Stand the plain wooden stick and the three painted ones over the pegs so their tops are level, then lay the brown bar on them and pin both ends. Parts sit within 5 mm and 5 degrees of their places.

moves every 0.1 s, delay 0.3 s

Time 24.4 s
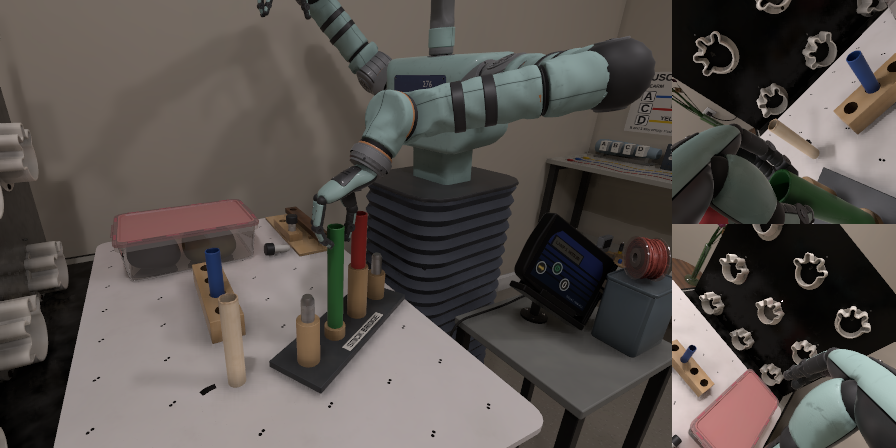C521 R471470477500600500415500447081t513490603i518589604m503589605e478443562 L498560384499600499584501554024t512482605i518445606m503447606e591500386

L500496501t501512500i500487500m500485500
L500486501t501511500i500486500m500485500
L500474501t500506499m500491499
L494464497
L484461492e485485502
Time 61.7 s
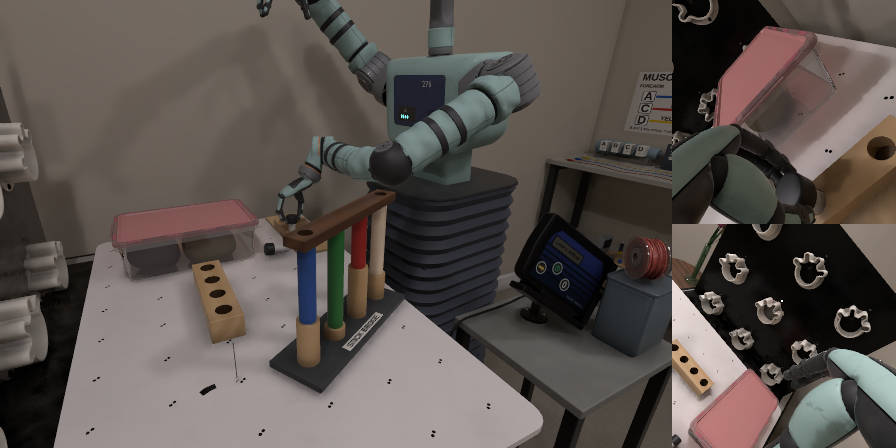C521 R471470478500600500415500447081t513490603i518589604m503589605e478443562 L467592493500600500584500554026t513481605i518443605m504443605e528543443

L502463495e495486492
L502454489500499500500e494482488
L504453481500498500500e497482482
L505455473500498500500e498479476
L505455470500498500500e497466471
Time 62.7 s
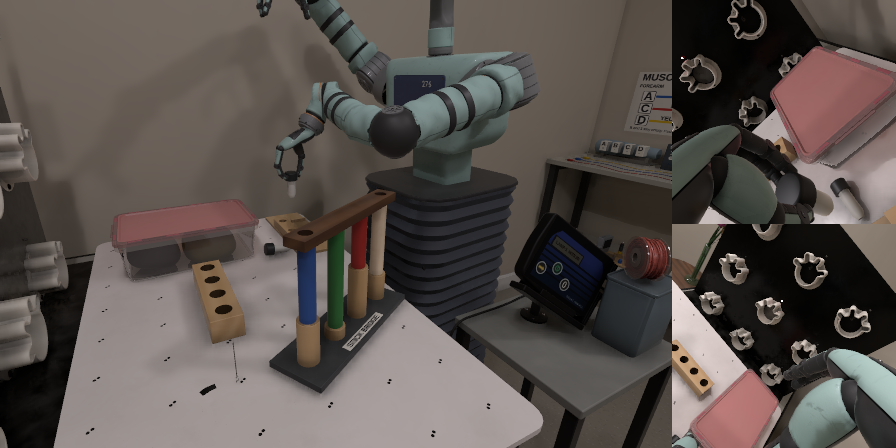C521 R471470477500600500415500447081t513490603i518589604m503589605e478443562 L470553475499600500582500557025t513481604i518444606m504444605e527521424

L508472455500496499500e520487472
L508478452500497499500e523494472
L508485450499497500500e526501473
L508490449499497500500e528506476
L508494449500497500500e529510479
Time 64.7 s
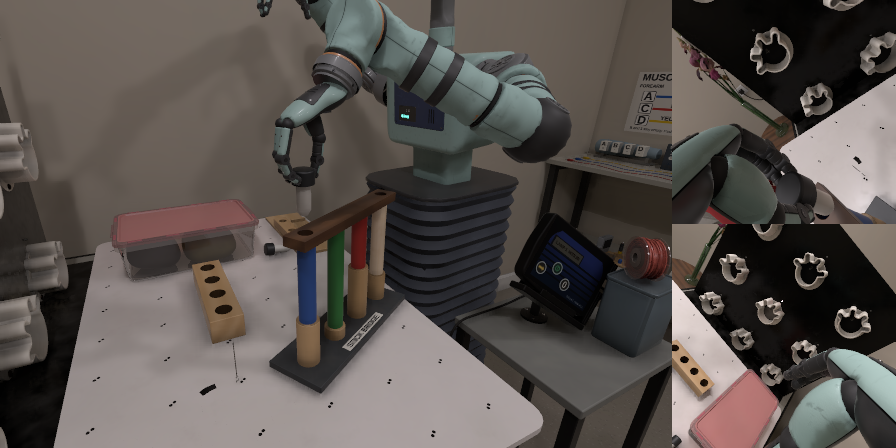C521 R471470477500600500415500447081t513490603i518589604m503589605e478443562 L488532371500600501569499573025t513481604i518444605m504444605e571519390

hold
hold
hold
L500498503
hold
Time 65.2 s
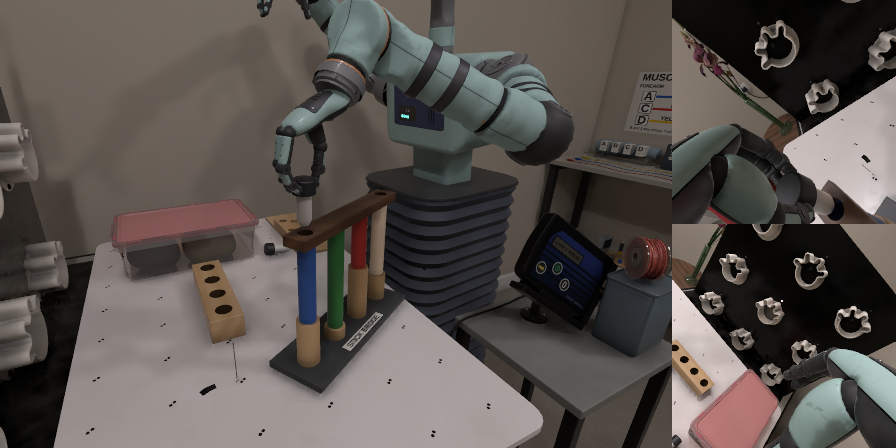C521 R471470477500600500415500447081t513490603i518589604m503589605e478443562 L488533368500600500568500573025t513481604i518444605m504444605e572520390

L500498503
hold
hold
L501499501499500499500
L502501501498500499500
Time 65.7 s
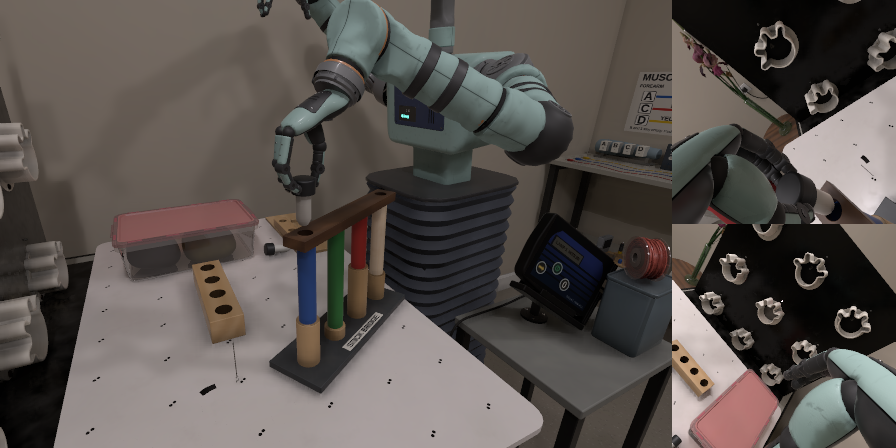C521 R471470477500600500415500447081t513490603i518589604m503589605e478443562 L488534368500600500568500573025t513481604i518444605m504444605e572520390

L502501502497500499500
L501502502497500499500
L501505501
L501508501
L500513502
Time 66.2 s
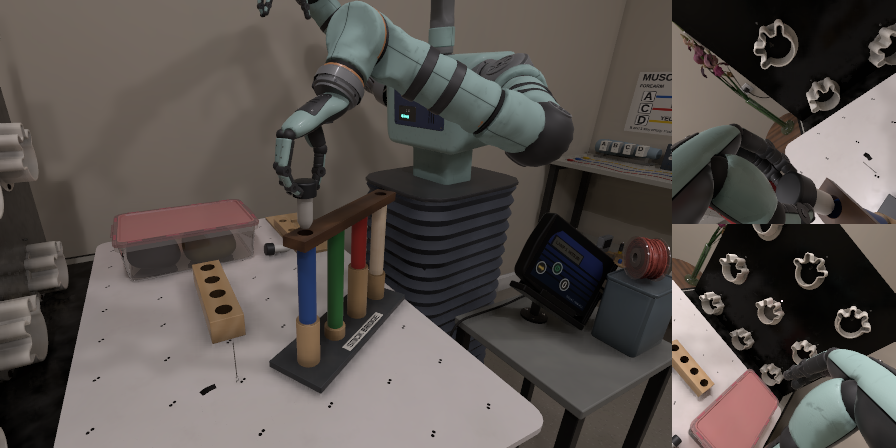C521 R471470477500600500415500447081t513490603i518589604m503589605e478443562 L488535368501600496568502573025t513481604i518444605m504444605e572521390

L501517502
L501519501
L501519501
L500511502
hold
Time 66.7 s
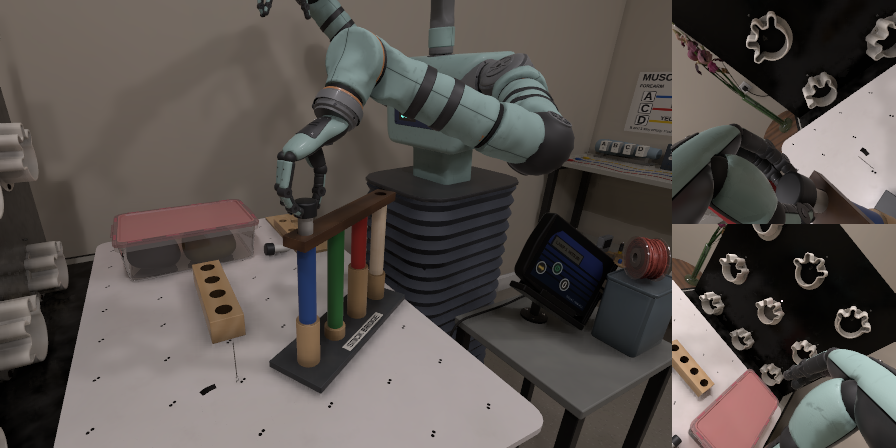C521 R471470477500600500415500447081t513490603i518589604m503589605e478443562 L488544368502600496568502573025t513481604i518444605m504444605e574525391

L501498501
hold
hold
Lt501487497i499509498m500505498
hold
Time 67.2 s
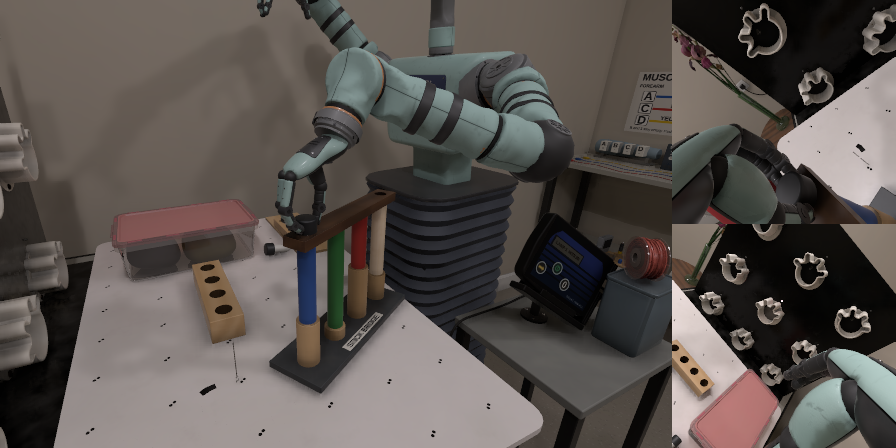C521 R471470477500600500415500447081t513490603i518589604m503589605e478443562 L488547368502600496568502573025t513481604i518444605m504444605e575527391

hold
hold
L501499501t500494499i499504499m500502499
L501500501t500499500i501500500m501500500
L501500501t500501500i500499500m500499500
Lt500501500i500498500m500498500
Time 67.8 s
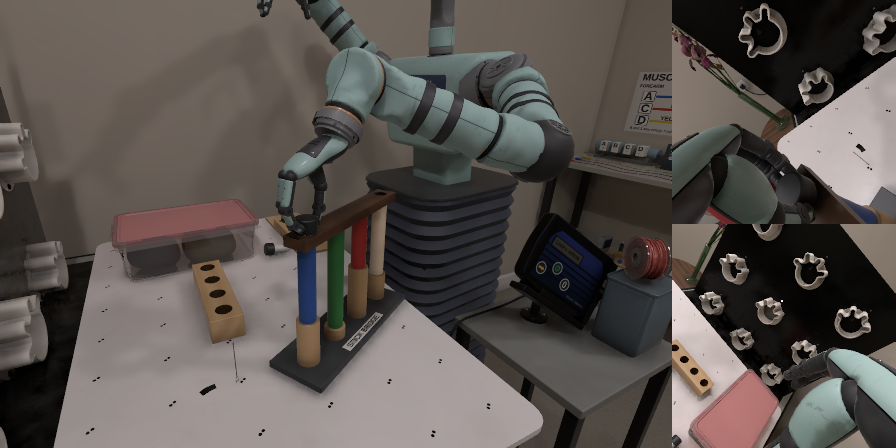C521 R471470477500600500415500447081t513490603i518589604m503589605e478443562 L488547368502600496568502573025t513482604i518443605m503444605e575527391

Lt500502500i500498500m500498500
Lt500503500i500497500m500497500
Lt500508500i500491500m500490500
L500497501i500490500m500489500
L500490501t500505500
L501483502
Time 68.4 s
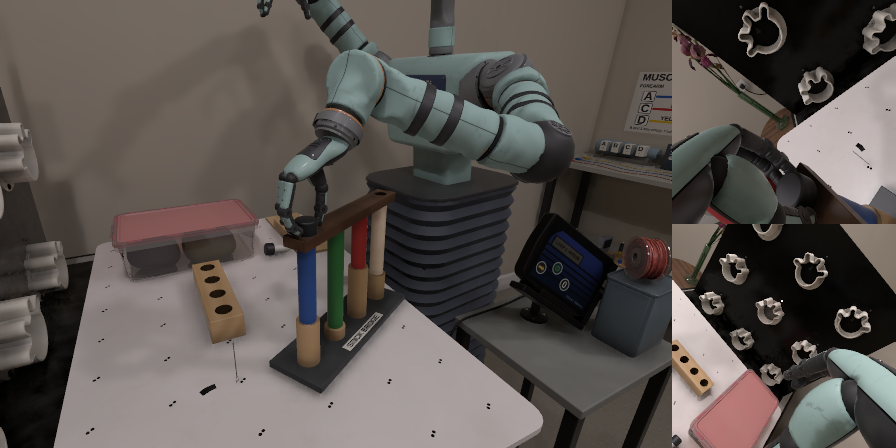C521 R471470477500600500415500447081t513490603i518589604m503589605e478443562 L489548368502600496568502573036t513486605i518438606m504439605e575527391

L501477502
L501474501
L500478501
L500485502
L501491502
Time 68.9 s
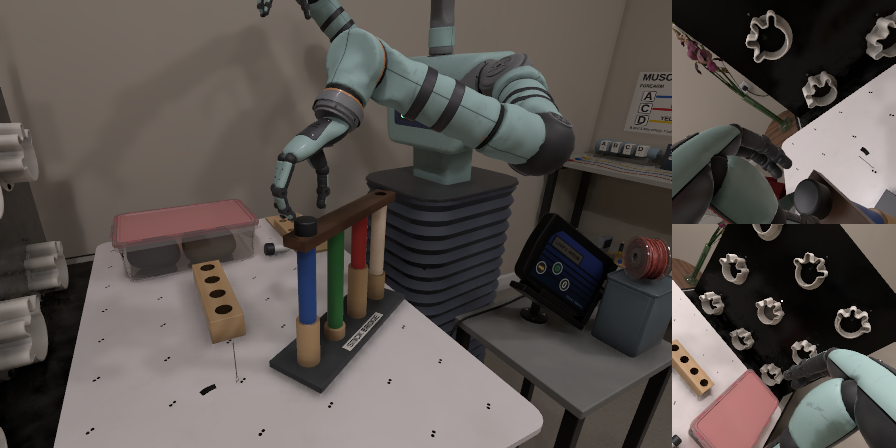C521 R471470477500600500415500447081t513490603i518589604m503589605e478443562 L489539368501600496568502573048t513491605i518431606m504430605e573523390

hold
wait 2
L499499502
L493500507498502500500
L483501517496504501500e488501504
L472503529493507502500e482498505
